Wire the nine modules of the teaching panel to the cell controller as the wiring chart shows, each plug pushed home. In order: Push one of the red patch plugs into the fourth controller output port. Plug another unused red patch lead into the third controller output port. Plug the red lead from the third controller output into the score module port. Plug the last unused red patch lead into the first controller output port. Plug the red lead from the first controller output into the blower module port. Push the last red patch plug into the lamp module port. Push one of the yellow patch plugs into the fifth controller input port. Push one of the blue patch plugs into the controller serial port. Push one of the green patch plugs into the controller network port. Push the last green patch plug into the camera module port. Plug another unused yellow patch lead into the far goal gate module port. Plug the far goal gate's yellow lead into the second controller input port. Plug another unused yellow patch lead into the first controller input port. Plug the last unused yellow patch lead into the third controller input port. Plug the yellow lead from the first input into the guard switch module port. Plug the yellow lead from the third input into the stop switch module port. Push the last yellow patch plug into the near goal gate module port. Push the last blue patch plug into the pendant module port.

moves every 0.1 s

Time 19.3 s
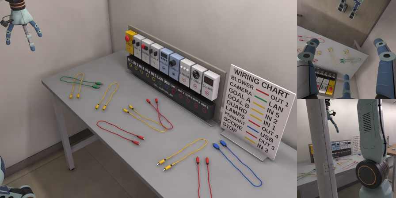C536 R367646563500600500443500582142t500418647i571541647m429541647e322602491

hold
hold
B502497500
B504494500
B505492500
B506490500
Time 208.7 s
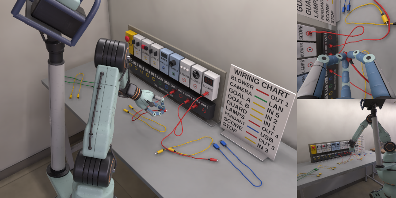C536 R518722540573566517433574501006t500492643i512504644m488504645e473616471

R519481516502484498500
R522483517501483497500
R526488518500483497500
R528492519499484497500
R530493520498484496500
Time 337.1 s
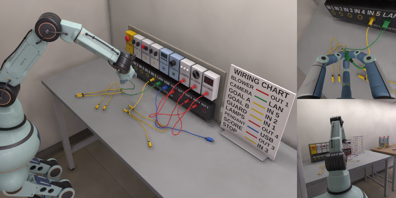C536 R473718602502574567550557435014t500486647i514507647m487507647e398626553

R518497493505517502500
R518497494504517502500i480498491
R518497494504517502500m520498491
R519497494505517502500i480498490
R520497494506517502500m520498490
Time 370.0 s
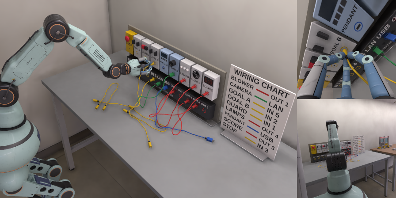C536 R502713625574523563483597485005t500489646i509506647m491505646e401633567

R502500502t500517491i480488486m518489487
R504500503i480488486m518489487
R505500505t500517490i479487485m519489486
R507500507t500513493i484490489m515491490
R508501508t500509495i489492493m510494494
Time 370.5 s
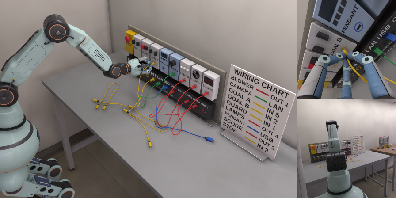C536 R502712625574523563483597485004t500490646i508506646m492505645e402633567

R508501508t500505498i494495497m505496498
R507500507
R508500508
Rm506496497
R508501507
hold
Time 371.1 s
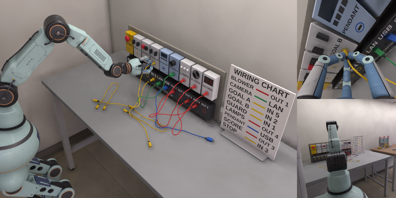C536 R503712626574523563482597485006t500489646i509507646m491506645e402634568

hold
hold
R503501503
R499501500
R499502500
R499501500
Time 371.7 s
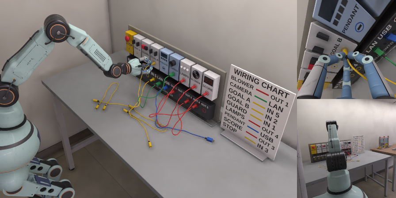C536 R503712626574523563483597485006t500489647i509506647m491505646e402633567

hold
Rt500507497i492495496
Rt500507496
Rt500508496i491495495m507496496
Rt500507497i493496496m506497497
Rt500502499i498499499m502499499
R501500500t500499500i501501500m499501500
Rt500497500i503502500m497502500
Rt500495500i505503500m495503500
Rt500488499i512506499m489507500
R500500501t500491500i510505500m491505501
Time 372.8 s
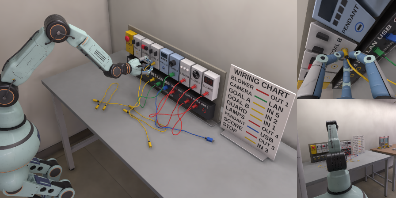C536 R503713626574523563483597485017t500482647i514509647m486508646e402633567

Ri506503500
R500500500t500499500
R500499499m499500500
R497494497
R493487495
